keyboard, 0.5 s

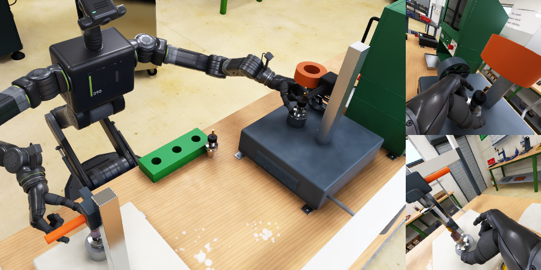R -282 793 504, 87 44 -21, -23 0 -97, 47, tips 15 4 125, 15 89 126, 6 43 74, -10 40 66, -22 39 59. L 387 773 1010, 38 44 -81, -91 2 -41, 45, tips 16 -5 125, 15 -88 126, 7 -43 74, -10 -40 66, -21 -39 59. Camera 962, 4 68 73, 100 -6 0

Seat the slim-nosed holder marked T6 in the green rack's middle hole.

R> d44 f13 s13 x10 thumb 1 7 0 index 0 -8 0 middle 1 0 -1 L> a27 r28 w60 x1
